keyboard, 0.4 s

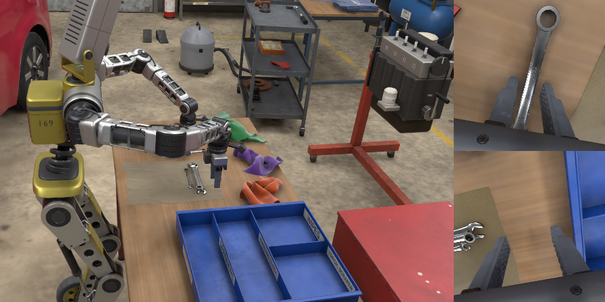R 33 998 1568, 0 100 0, 24 0 -97, 50. L -90 1118 1975, 0 100 0, 32 0 -95, 27. Base. Camera 1130, 4 49 87, 100 -7 0

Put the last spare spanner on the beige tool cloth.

L> r1 x8
